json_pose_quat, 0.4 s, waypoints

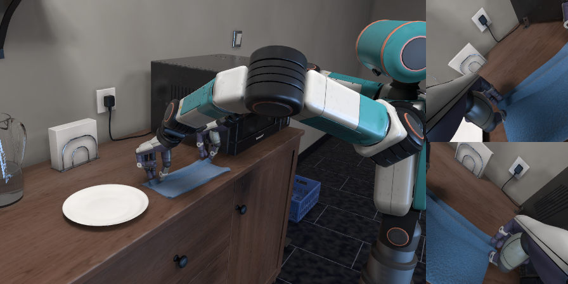R 579 121 37, 0 0 -100, 100 -9 0, 14, tips 15 33 122, 24 63 123, 7 63 123, -8 30 73, -18 31 65. L 598 345 38, 0 0 -100, -100 9 0, 20, tips 16 -31 122, 24 -68 124, 7 -63 123, -8 -30 73, -18 -31 65. Camera -12 1028 469, 50 -80 -34, -83 -55 6
{"right": {"position": [0.579, 0.121, 0.037], "rotation": [0.000, 0.737, 0.676, -0.002], "gripper": 0.014, "thumb": [0.015, 0.033, 0.122], "index": [0.024, 0.063, 0.123], "middle": [0.007, 0.063, 0.123], "ring": [-0.008, 0.030, 0.073], "little": [-0.018, 0.031, 0.065]}, "left": {"position": [0.598, 0.345, 0.038], "rotation": [0.000, -0.674, 0.738, 0.000], "gripper": 0.020, "thumb": [0.016, -0.031, 0.122], "index": [0.024, -0.068, 0.124], "middle": [0.007, -0.063, 0.123], "ring": [-0.008, -0.030, 0.073], "little": [-0.018, -0.031, 0.065]}}

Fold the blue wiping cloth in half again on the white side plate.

{"right": {"position": [0.580, 0.121, 0.037], "gripper": 0.026, "thumb": [0.015, 0.027, 0.122], "index": [0.024, 0.068, 0.123], "middle": [0.007, 0.068, 0.123], "ring": [-0.008, 0.031, 0.077], "little": [-0.017, 0.032, 0.068]}, "left": {"position": [0.599, 0.345, 0.038], "gripper": 0.033, "thumb": [0.015, -0.024, 0.122], "index": [0.024, -0.071, 0.123], "middle": [0.006, -0.071, 0.122], "ring": [-0.008, -0.031, 0.078], "little": [-0.018, -0.033, 0.070]}}
